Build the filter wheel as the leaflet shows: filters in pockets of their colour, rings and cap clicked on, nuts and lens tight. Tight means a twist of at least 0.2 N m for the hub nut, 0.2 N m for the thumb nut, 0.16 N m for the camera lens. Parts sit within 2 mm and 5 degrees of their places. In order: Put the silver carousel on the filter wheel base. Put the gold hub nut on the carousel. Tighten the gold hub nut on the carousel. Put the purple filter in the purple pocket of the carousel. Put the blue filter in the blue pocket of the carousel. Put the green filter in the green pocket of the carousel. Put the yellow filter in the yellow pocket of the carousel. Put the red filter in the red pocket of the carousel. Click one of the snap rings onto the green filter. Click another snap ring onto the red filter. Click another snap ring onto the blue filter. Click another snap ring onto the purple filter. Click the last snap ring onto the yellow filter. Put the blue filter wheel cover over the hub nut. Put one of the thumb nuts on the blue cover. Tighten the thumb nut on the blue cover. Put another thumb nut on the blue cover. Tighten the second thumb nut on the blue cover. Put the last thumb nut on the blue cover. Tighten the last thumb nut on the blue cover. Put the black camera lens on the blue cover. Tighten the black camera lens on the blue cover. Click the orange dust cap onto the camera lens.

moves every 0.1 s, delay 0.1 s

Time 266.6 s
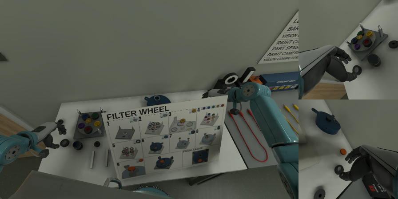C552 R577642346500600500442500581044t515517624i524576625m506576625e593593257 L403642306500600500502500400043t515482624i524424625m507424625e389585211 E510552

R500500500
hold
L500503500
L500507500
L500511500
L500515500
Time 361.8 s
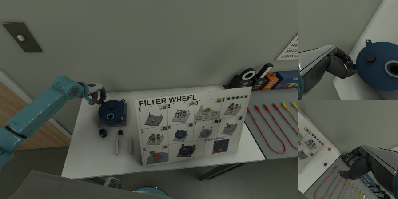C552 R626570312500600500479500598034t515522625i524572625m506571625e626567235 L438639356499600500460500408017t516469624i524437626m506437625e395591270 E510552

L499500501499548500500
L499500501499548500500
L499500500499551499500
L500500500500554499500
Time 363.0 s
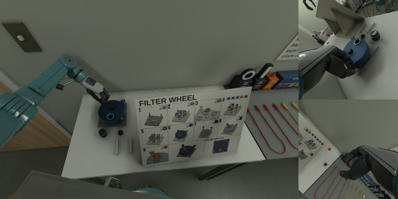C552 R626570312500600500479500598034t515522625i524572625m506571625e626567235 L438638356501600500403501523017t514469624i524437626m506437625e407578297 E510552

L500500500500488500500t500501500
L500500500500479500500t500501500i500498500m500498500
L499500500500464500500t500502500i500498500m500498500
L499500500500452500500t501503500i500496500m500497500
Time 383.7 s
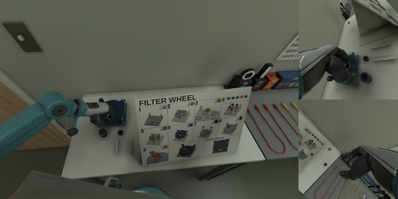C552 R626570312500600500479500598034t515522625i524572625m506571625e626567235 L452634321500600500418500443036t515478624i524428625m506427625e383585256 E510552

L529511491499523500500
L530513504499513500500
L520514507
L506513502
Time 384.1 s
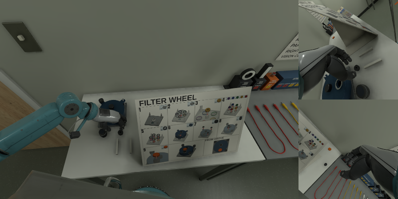C552 R626570312500600500480500598034t515522625i524572625m506571625e626567235 L463638316500600500403500474036t515478624i524428625m506427625e389589263 E510552

L500508500
hold
L500501500
hold
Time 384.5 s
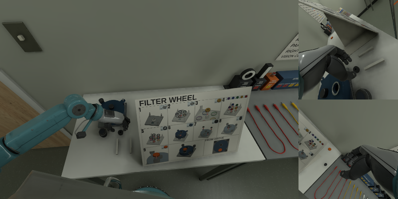C552 R627570312500600500480500598034t515522625i524572625m506571625e626567235 L465642317500600500403500475036t515478624i524428625m506427625e391591264 E510552

hold
L500504500
L501509500
L502513501
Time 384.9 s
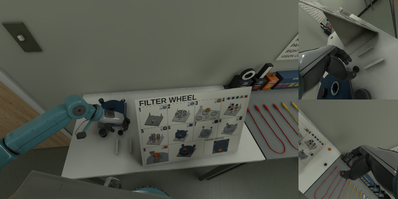C552 R626570312500600500479500598034t515522625i524572625m506571625e626567235 L465643317500600500403500475036t515478624i524428625m506427625e391591263 E510552

L501516501
L500515500
L500513499
L500509500
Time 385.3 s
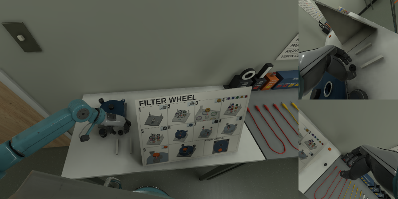C552 R626570312500600500479500598034t515522625i524572625m506571625e626567235 L465649317500600500403500475036t515478624i524428625m506427625e393593263 E510552

L500505500
L500502501
hold
L500500500
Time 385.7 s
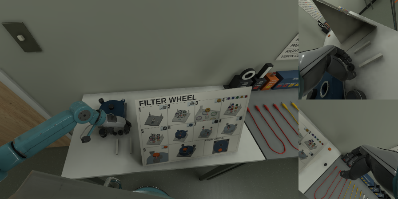C552 R626570312500600500479500598034t515522625i524572625m506571625e626567235 L466651317500600500403500475036t515478624i524428625m506427625e393594262 E510552

hold
Lt500498500i500502500m500503500
Lt500496500i500504500m500505500
Li500504500
Lt500496500i500504500m500505500
Lt500497500i500504500m500505500
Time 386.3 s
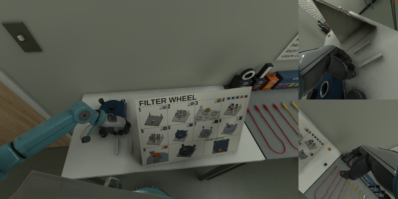C552 R626570312500600500479500598034t515522625i524572625m506571625e626567235 L466651317500600500403500475029t515475624i524431625m506431625e393594262 E510552

Lt500497500i500504500m500505500
Lt500497500i500504500m500505500
Lt500497500i500504500m500505500
Lt500502500i500504500m501500500
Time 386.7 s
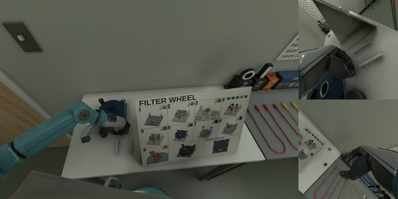C552 R626570312500600500479500598034t515522625i524572625m506571625e626567235 L466651317500600500403500475022t515472624i524435625m506436626e393594262 E510552

Li500505500
Lt500501500i500503500m500499499
Lt501492499i499501500m499505499
Lt501487498i499502499m499507498
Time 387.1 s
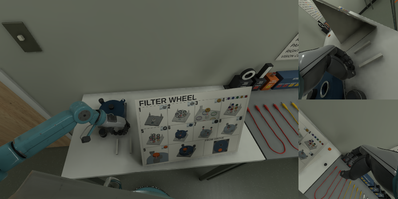C552 R626570312500600500479500598034t515522625i524572625m506571625e626567235 L466651317500600500403500475021t515475624i524440625m507437625e393594262 E510552

Lt501491499i499501499m500505499
L500499500t500492498i499504498m500505498
L500493500t500491498i499505498m500506498
L500484501t500490497
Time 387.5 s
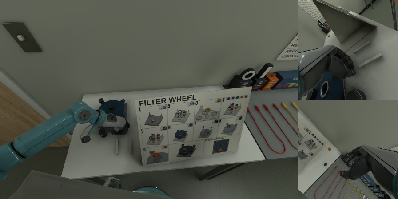C552 R626570312500600500479500598034t515522625i524572625m506571625e626567235 L466651317500600500403500475018t516472625i524439625m506438625e393594262 E510552

L500472502t500489497e495494504
L501463504500499500500e495493506
L502463513500490500500m500506497
L503470521500481500500t501488497m500507497
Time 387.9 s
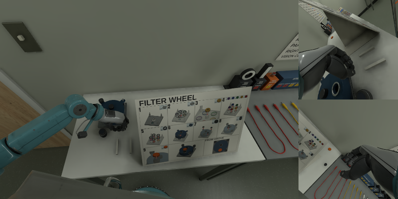C552 R626570312500600500479500598034t515522625i524572625m506571625e626567235 L466640318500600500403500474017t515471624i524439625m506438626e391591264 E510552

L504480520500473500500i499505499
L503487514500469500500
L502491510500467500500t501487496i499506498m499508497
L502493508500467500500t501485496
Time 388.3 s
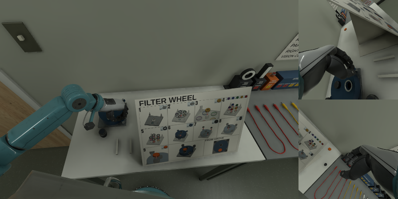C552 R626570312500600500479500598034t515522625i524572625m506571625e626567235 L467631326500600500419500442017t515471624i523439625m507439625e394594265 E510552

L502494507500467500500
L502495506500468500500e529521492
L501497504500471500500
L500501502500477500500
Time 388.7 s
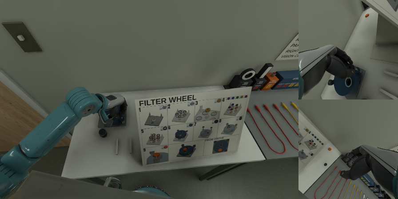C552 R626570312500600500479500598034t515522625i524572625m506571625e626567235 L468628329501600500455500410017t515471624i524439625m506439625e404602262 E510552

L500507501500486501500
L501510500500493501500
L501508499
hold
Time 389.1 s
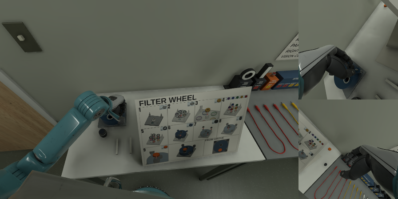C552 R626570312500600500479500598034t515522625i524572625m506571625e626567235 L468630330500600500478500402017t515471624i524439625m506439625e411606259 E510552

hold
hold
L500500501e492495505
Le480486515
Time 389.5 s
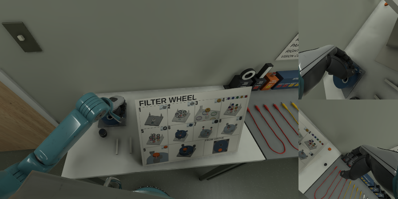C552 R626570312500600500479500598034t515522625i524572625m506571625e626567235 L468631329500600500478500402017t515471624i524439625m506439625e411606259 E510552

Le473479522
Le473476523
Le476475523
Le479474523
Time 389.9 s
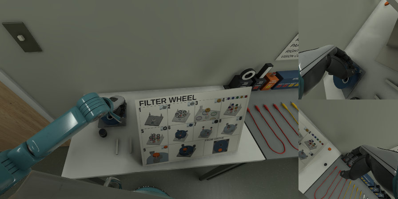C552 R627570312500600500479500598034t515522625i524572625m506571625e626567235 L468631330500600500478500402017t515471624i524439625m506439625e402598267 E510552

Le482474523
Le485474522
Le489477518
L499499500
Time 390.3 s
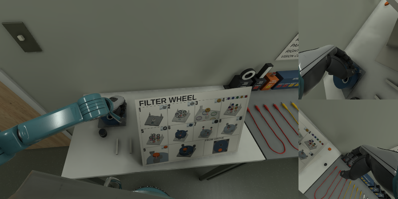C552 R626570312500600500479500598034t515522625i524572625m506571625e626567235 L468631329500600500478500402017t515471624i524439625m506439625e395587277 E510552

hold
Lt500486496i499505499m500509496
hold
hold
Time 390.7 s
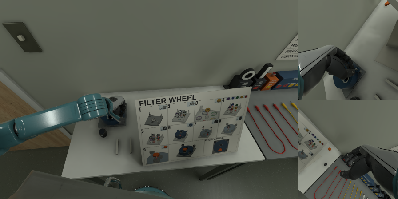C552 R627570312500600500479500598034t515522625i524572625m506571625e626567235 L468631329500600500478500402017t515471624i524439625m506439625e393584279 E510552

L501501500
L502503500
L502504501501500500500
L501505501
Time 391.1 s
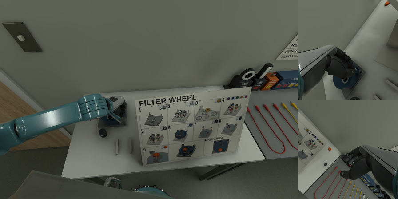C552 R626570312500600500479500598034t515522625i524572625m506571625e626567235 L468631330500600500478500402017t515471624i523439625m506439625e394585279 E510552

L501505500
L500505499
L500505500
L500506500
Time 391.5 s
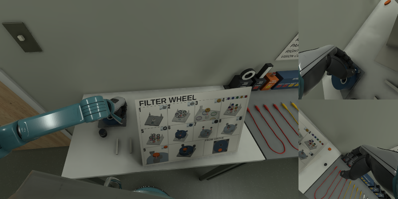C552 R626570312500600500479500598034t515522625i524572625m506571625e626567235 L468633330500600500478500402017t515471624i523439625m506439625e394586278 E510552

L500506500
L500505500
L500505500
L500505500
